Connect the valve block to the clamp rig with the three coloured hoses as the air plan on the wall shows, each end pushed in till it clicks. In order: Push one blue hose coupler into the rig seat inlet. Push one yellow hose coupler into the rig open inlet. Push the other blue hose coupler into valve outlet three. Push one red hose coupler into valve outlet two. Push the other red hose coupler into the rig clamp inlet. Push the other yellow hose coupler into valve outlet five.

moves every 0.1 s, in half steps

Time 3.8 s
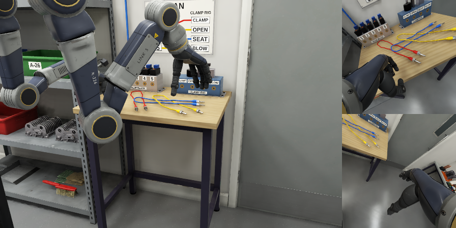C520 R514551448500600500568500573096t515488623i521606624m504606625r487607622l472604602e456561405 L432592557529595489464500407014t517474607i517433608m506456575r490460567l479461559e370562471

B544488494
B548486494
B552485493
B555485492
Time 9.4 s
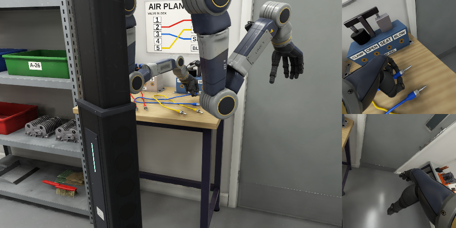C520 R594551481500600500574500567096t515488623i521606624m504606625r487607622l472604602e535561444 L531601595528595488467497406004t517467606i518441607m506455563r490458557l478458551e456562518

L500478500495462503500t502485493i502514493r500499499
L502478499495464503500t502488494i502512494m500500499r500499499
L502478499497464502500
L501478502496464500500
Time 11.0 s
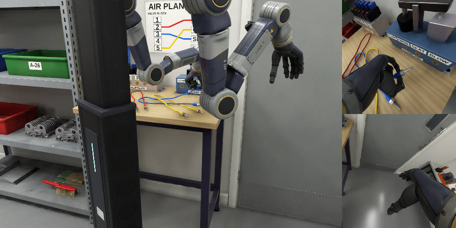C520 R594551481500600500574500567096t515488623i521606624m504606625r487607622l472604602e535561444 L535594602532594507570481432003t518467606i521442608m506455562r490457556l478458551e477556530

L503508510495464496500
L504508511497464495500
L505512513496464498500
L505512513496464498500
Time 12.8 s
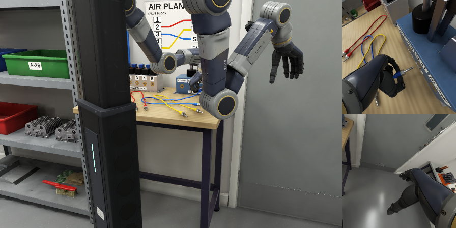C520 R594551481500600500574500567096t515488623i521606624m504606625r487607622l472604602e535561444 L538600609531593517592475470003t520467606i520442608m506455562r490457556l478458551e490547538

Lt503488494i501512493
Lt502489495i501510495
hold
Li501511494
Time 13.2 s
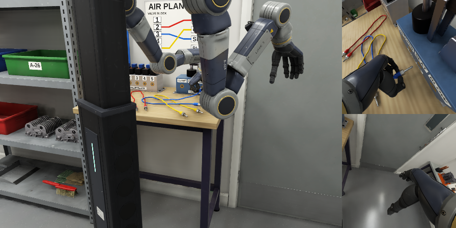C520 R594551481500600500574500567096t515488623i521606624m504606625r487607622l472604602e535561444 L538600609531593517592475470003t520467606i518442608m506455562r490457556l478458551e490547538

Li502510494
hold
hold
hold
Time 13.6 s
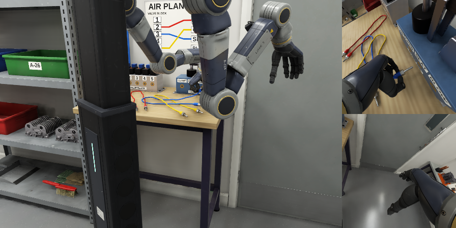C520 R594551481500600500574500567096t515488623i521606624m504606625r487607622l472604602e535561444 L538600609531593517592475470003t520467606i518442608m506455562r490457556l478458551e490547538

Lt501488494i502511494
Lt502486493i503513493
Lt501490495i502510495
Lt501488494i502511493
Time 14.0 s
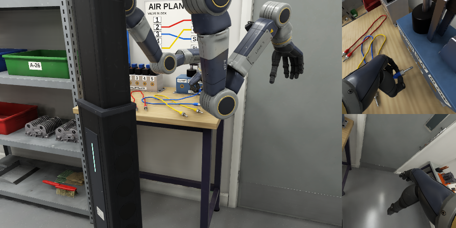C520 R594551481500600500574500567096t515488623i521606624m504606625r487607622l472604602e535561444 L538600609531593517592475470003t520467606i518442608m506455562r490457556l478458551e490547538

Lt501489495i502510494
Lt501490495
hold
hold
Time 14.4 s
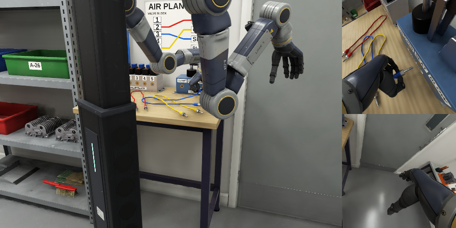C520 R594551481500600500574500567096t515488623i521606624m504606625r487607622l472604602e535561444 L538600609531593517592475470003t520467606i518442608m506455562r490457556l478458551e490547538

hold
hold
hold
hold
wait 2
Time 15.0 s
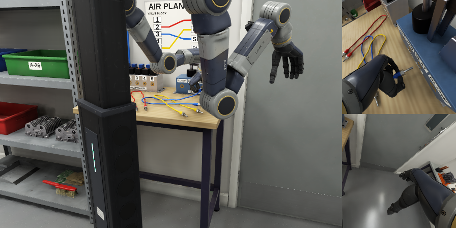C520 R594551481500600500574500567096t515488623i521606624m504606625r487607622l472604602e535561444 L538600609531593517592475470003t520467606i518442608m506455562r490457556l478458551e490547538

L499498503497498499500
L502498508496496500500
L503498510494496501500
L504496511494496501500
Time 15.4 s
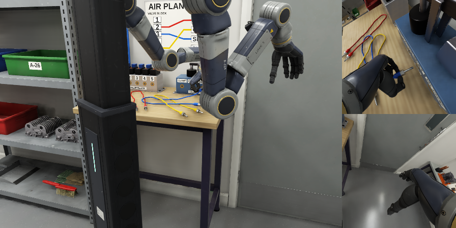C520 R594551481500600500574500567096t515488623i521606624m504606625r487607622l472604602e535561444 L539600611530594515593474473003t520467606i518442608m506455562r490457556l478458551e492545541

L505498509494496501500
L505498509494498501500
L502496508
L500496507
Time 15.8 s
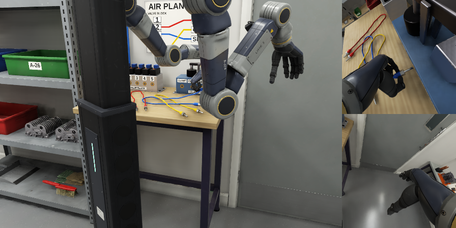C520 R594551481500600500574500567096t515488623i521606624m504606625r487607622l472604602e535561444 L540599613529595512593474475003t520467606i518442608m506455562r490457556l478458551e495540544

L500498507
L502498508
L502498508
L501498506
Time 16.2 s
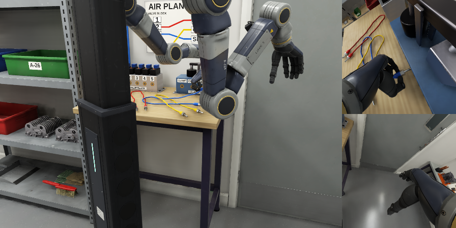C520 R594551481500600500574500567096t515488623i521606624m504606625r487607622l472604602e535561444 L541600615529595512593474475003t520467606i518442608m506455562r490457556l478458551e496538546

hold
hold
hold
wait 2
Lt499490495
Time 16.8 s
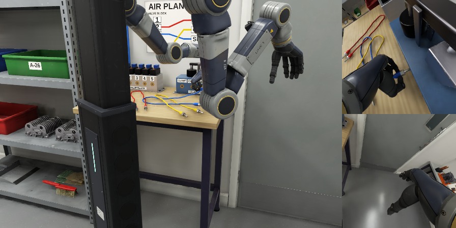C520 R594551481500600500574500567096t515488623i521606624m504606625r487607622l472604602e535561444 L541600615529595512593474475003t520467606i518442608m506455562r490457556l478458551e496538547

L500498504
L502498511
L504496514i502511494
L506496518t501487493i503514492
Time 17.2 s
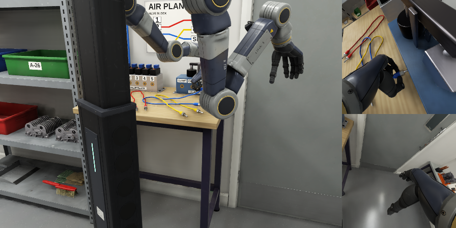C520 R594551481500600500574500567096t515488623i521606624m504606625r487607622l472604602e535561444 L541600617529595512593474475003t518466606i518441608m506455562r490457556l478458551e497536548

L508496521t502485492i504516490
L508496521t502483490i504518488
L509494523t503481489i504520487
L508494525502500499500t504479488i505522485
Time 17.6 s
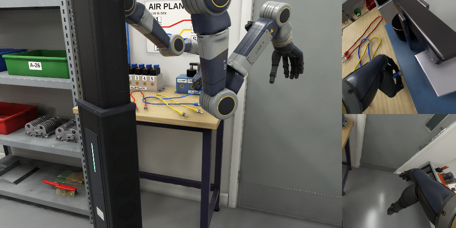C520 R594551481500600500574500567096t515488623i521606624m504606625r487607622l472604602e535561444 L542600620529595512594475475001t516464604i518442607m506455562r490457556l478458551e500530553

L506494522
L504492519t505480488i505522485
hold
L503492512
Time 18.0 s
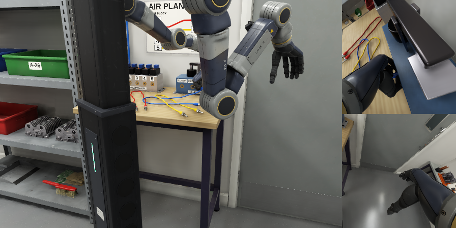C520 R594551481500600500574500567096t515488623i521606624m504606625r487607622l472604602e535561444 L543600622529595511594475476000t515463604i518442608m506455562r490457556l478458551e501524556

hold
hold
L501494506
L499494498
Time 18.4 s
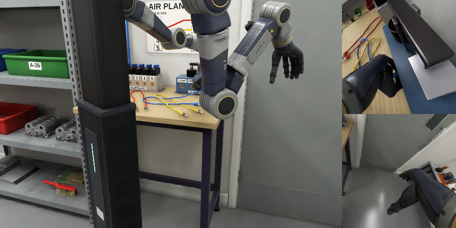C520 R594551481500600500574500567096t515488623i521606624m504606625r487607622l472604602e535561444 L543600622529595512594475476000t515463604i518442608m506455562r490457556l478458551e501525556

L496494493
L496496489
L496496489
L496496489t504481489i505521485
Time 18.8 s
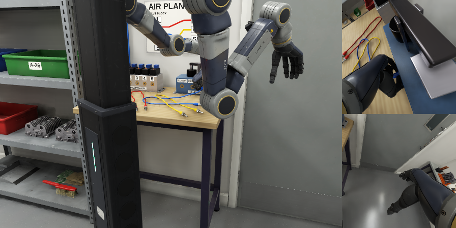C520 R595552482500600500574500567096t515488623i521606624m504606625r487607622l472604602e535561444 L543600622529595512593474475001t517464605i518441609m506455562r490457556l478458551e499530552

Lt504479487i506523483
L497496490
Lt502483490i504519488
Lt501494497i502507496
L498496492t500501500i500499500
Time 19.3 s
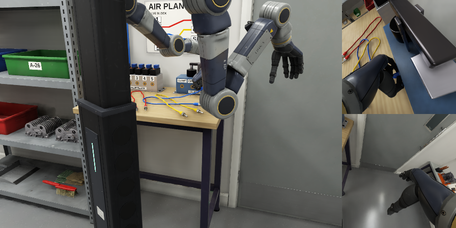C520 R594551481500600500574500567096t515488623i521606624m504606625r487607622l472604602e535561444 L543599621529595512593474475002t517465605i519440610m506455562r490457556l478458551e499531552

Lt500502500i499499500
L497494495t500503500i499498499
L498478492t500504500i500498499
L496460489t499508501i499493498m500501505r500502503l500502504
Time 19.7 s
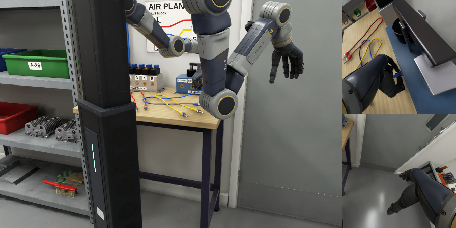C520 R594551481500600500574500567096t515488623i521606624m504606625r487607622l472604602e535561444 L543596620529595512593474475009t517469605i518435610m506455563r490457556l478458551e499531552

L492452479500510500500t500505501i500494497m500501506r500501503l500501503
L487456470501520502500i499496498m500500507r500502507l501502506
L485464462504530502500i500500499m500500506r500500504l500500503
L483470459505536504500i500502501m500500505r500500504l500500503
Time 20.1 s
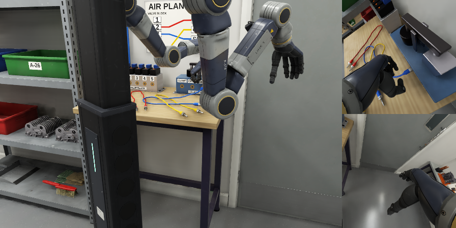C520 R594551481500600500574500567096t515488623i521606624m504606625r487607622l472604602e535561444 L540587613530595508588476459015t517473606i517431607m506456571r490459563l478460557e494541544

L479478457504538502500r500500502l500500502
L478486458504538502500m500500502r500500502
L479490459504538502500
L480490461504538502500r500501501l501500501
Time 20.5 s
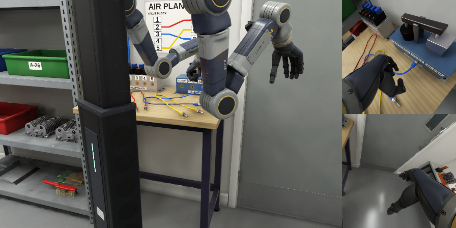C520 R594551481500600500574500567096t515488623i521606624m504606625r487607622l472604602e535561444 L536584604530595503572479434014t517473606i517433608m506456574r490459565l478460558e485551536

L478492462504538502500r500501501
L477494465504538502500l500501501
L478496466504538500500r500500501
L478496466504538500500
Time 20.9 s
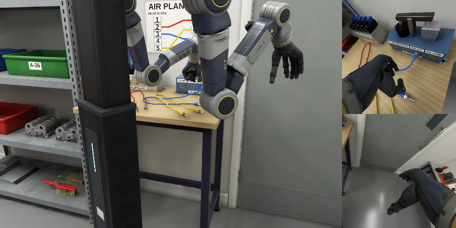C520 R594551481500600500574500567096t515488623i521606624m504606625r487607622l472604602e535561444 L531583596529596497550482415014t517473606i517433608m506456574r490460566l478461560e474557529

L478496466504538500500
L478496466504536500500
L481496467504536500500l501500500
L481496467504538500500
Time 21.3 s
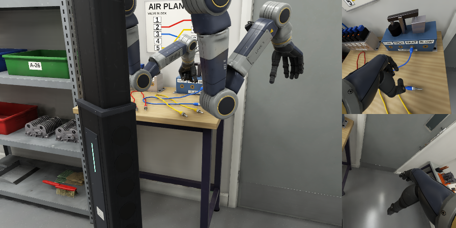C520 R594551481500600500574500567096t515488623i521606624m504606625r487607622l472604602e535561444 L527582589527596492524486404014t517473606i517433608m506456574r490460566l479461560e464561522

L481496467504538500500
L481496467503538498500
L481496467503538498500
L481498467503536498500
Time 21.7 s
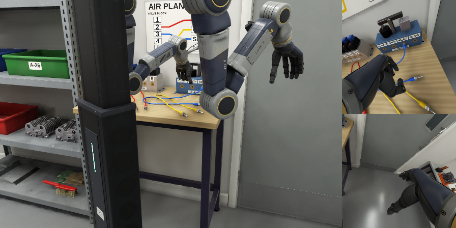C520 R594551481500600500574500567096t515488623i521606624m504606625r487607622l472604602e535561444 L523581581525596488494489401014t517473606i517433608m506456574r490460566l479461560e455562516

L480498465503536498500
L479500464504538495500
L477502465504538495500
L477504465502538496500
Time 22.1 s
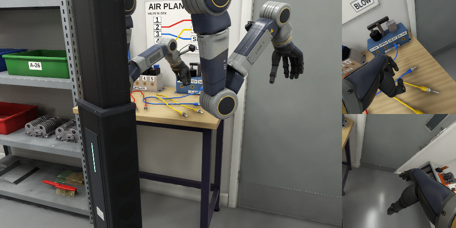C520 R594551481500600500574500567096t515488623i521606624m504606625r487607622l472604602e535561444 L518582573523596484466492406014t517473606i517433608m506456574r490460566l479461560e447562508

L477508465502538496500
L477510465502538496500
L479514464502538496500
L480516465502538496500
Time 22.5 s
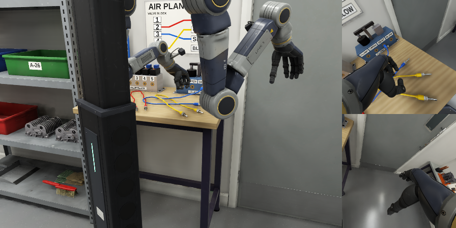C520 R594551481500600500574500567096t515488623i521606624m504606625r487607622l472604602e535561444 L514585566520596479440495420014t517473606i517433608m506456574r490460566l479461560e441561501

L480522465502538496500
L480528465501538495500
L480532465500538496500
L481534467500536496500
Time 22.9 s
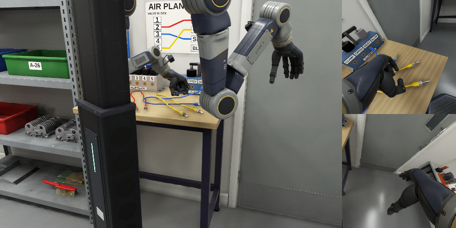C520 R594551481500600500574500567096t515488623i521606624m504606625r487607622l472604602e535561444 L510591558517595474419498441014t517473606i517433608m506456574r490460566l479461560e437559496

L483534471500532496500
L483532475501528497500
L489520485501518497500
L496506493
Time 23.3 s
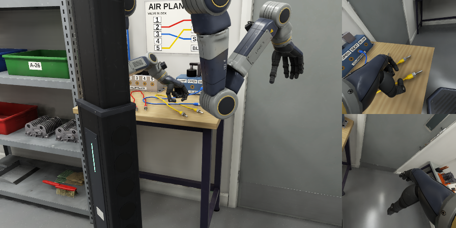C520 R594551481500600500574500567096t515488623i521606624m504606625r487607622l472604602e535561444 L507597554515595472410501456014t517473606i517433608m506456574r490460566l479461560e436558494

hold
hold
L503514489501498502500
L507528480501496502500
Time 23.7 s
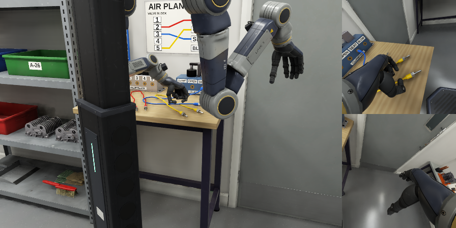C520 R594551481500600500574500567096t515488623i521606624m504606625r487607622l472604602e535561444 L508599552514595472411500455014t517473606i517433608m506456574r490460566l479461560e435558493

L509536476500494500500
L511538475500494500500
L510538478
L508534482500498500500
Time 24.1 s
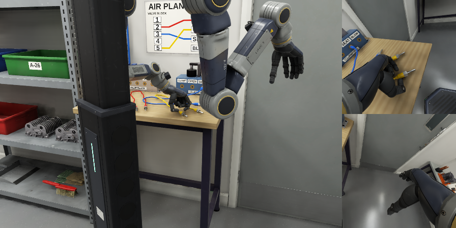C520 R594551481500600500574500567096t515488623i521606624m504606625r487607622l472604602e535561444 L510607547515595473412500452014t517473606i517433608m506456574r490460566l479461560e431556491

L504526486500498500500
L500516493
L500508496
hold
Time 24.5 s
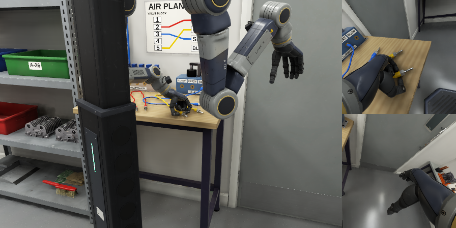C520 R594551481500600500574500567096t515488623i521606624m504606625r487607622l472604602e535561444 L511610546515595473413500451014t517473606i517433608m506456574r490460566l479461560e430556490

hold
Lt500496500i500504500
Lt501495500i501505500
Li501505500
Li501505500
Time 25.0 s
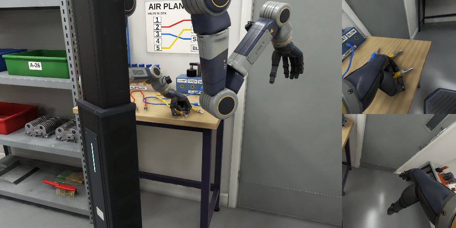C520 R594551481500600500574500567096t515488623i521606624m504606625r487607622l472604602e535561444 L511610546515595473413500451007t518469606i518437608m506456574r490460566l479461560e430556490

L499500498i499500500
L499496498t500501499i500502499
L498490501t500497498i501505497m500500498r500500498l500499498
L498480501t500495497i501508496m500500497r500500497l501500497
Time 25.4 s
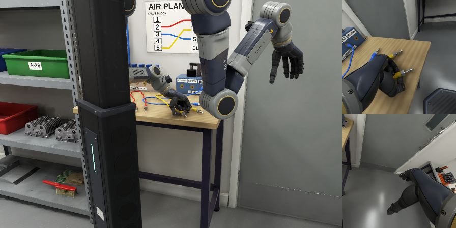C520 R594552481500600500574500567096t515488623i521606624m504606625r487607622l472604602e535561444 L511609546515595473413499451007t518469606i518439607m506456573r490460566l479461559e430556490

L498476501t500496498i501505498m500500497r500500497l501500497
L497484499t500497499i500503500m500500497r500500497l501500497
Lm500500497r500500497
Lt500497499i500504499m500500497r500500497l500500498
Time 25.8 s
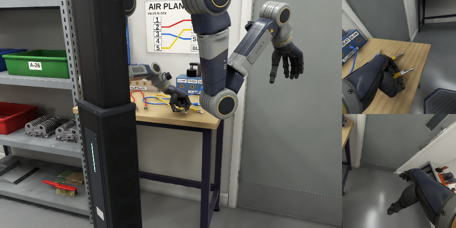C520 R594551481500600500574500567096t515488623i521606624m504606625r487607622l472604602e535561444 L511606546515595473413500451005t518468606i518440608m507456569r490460562l479461555e430556490

Lt500497499m500500497r500500497l500500498
L500496500t500495498i501506498m500500497
L499480503500494500500t501492496i502509496r500499498l500499499
L499462505500486500500t501489495i502511495m500499498l500499499
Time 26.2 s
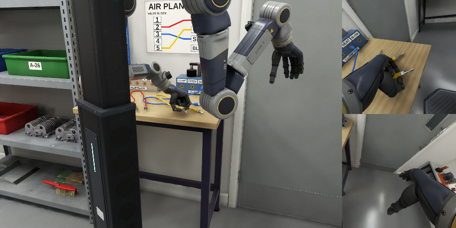C520 R594551481500600500574500567096t515488623i521606624m504606625r487607622l472604602e535561444 L511604547515595473414499450004t518468606i518441608m507456566r490460559l479460553e430556490

L500452507499478503500m500499498r500499498l500499499
L498446508499470503500t501488494i502511495m500499498l500499498
L500446512499466503500t501487493i502512494r499499498
L503452517498464504500t502487493l500499499
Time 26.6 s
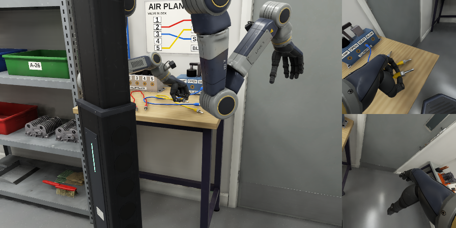C520 R594551481500600500574500567096t515488623i521606624m504606625r487607622l472604602e535561444 L511593549519595476426498432004t517467606i518441608m507455563r490459557l478459551e430555488

L506458522498464504500t502485492i503514492r500499499
L506464526498464504500t502483490i503516490r500499499
L504470530497464502500t502487493i503512493m500500499
L503476533497464502500t502489495i502511495r500499499
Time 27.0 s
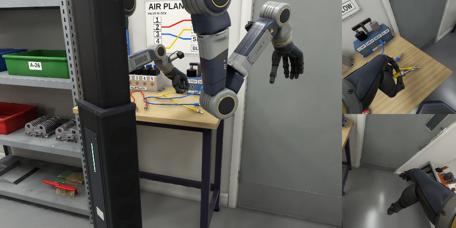C520 R594552481500600500574500567096t515488623i521606624m504606625r487607622l472604602e535561444 L513585555523595480448494415003t517467606i521441608m507455563r490457556l478458551e433557491

L502484536497464502500
L503490537497464502500t502489494
L504494539497464502500
L504496539497464502500
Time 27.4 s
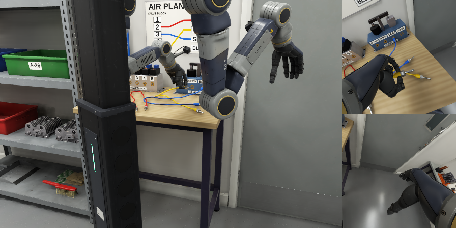C520 R594551481500600500574500567096t515488623i521606624m504606625r487607622l472604602e535561444 L514583564526595484474491404003t517467606i520441608m507455562r490457555l478458551e439560497

L503500537497466502500
L503502537498466501500
L505504536498464501500
L505504536496464500500
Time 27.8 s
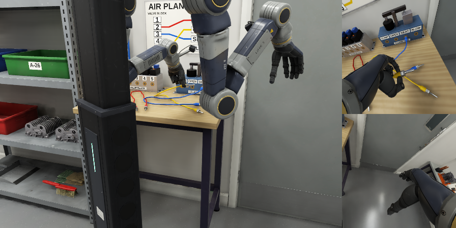C520 R594551481500600500574500567096t515488623i521606624m504606625r487607622l472604602e535561444 L515583573529595489501489401003t517467606i520441608m507455562r490457555l478458551e444562505

L504506535496464500500
L504506535496464500500
L504504535496464500500
L504504535497464499500
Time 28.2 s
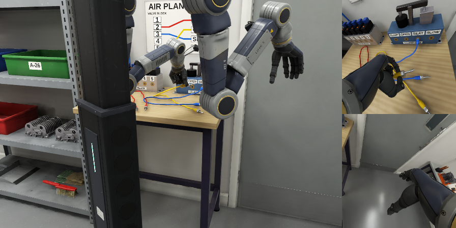C520 R594551481500600500574500567096t515488623i521606624m504606625r487607622l472604602e535561444 L517585581532595494528485405003t518467606i520441608m507455562r490457555l478458551e451563513

L505504536497464499500
L504504539497464499500
L504506539497466499500t503489494i500511494
L506508538496466498500
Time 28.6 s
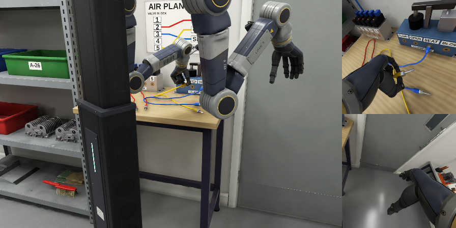C520 R594551481500600500574500567096t515488623i521606624m504606625r487607622l472604602e535561444 L518586590533594501553483417003t518467606i520441608m507455562r490457555l478458551e458562522

L505508536496464498500
L505508536496464498500
L506512538496464498500
L509516539496464498500
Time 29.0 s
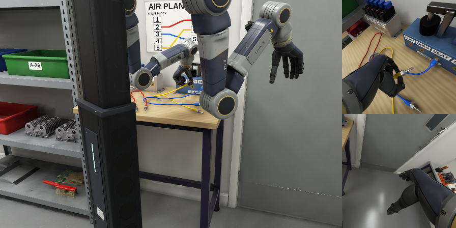C520 R594551481500600500574500567096t515488623i521606624m504606625r487607622l472604602e535561444 L520589599533594507574479436004t519467606i518442608m507455562r490457555l478458551e465559530

L509520539498464497500
L510524541498466497500
L510528541498466497500t501487493
L510532536498468497500t502485492i503513493
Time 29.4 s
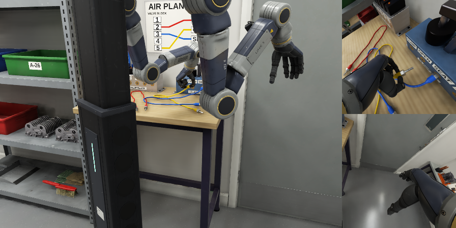C520 R594551481500600500574500567096t515488623i521606624m504606625r487607622l472604602e535561444 L522594609533593515588476458004t519467606i518442608m507455562r490457555l478458551e473555537

L510530529499476498500t502483490i504516491
L509522523499484498500t502480488i503518489
L503512512t502478487i502520487
Lt502479487i504519488
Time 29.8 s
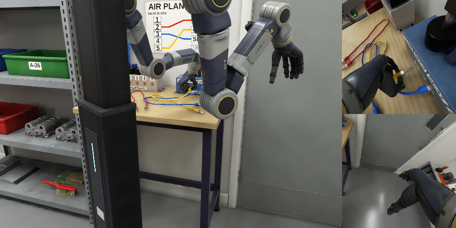C520 R594552481500600500574500567096t515488623i521606624m504606625r487607622l472604602e535561444 L524600614532593518592474470003t519466606i518442608m507455562r490457555l478458551e478552541

Lt502481489i504517490
Lt501486492i502513492m500500499l500499499
Lt501489495i502510495
Li500511494
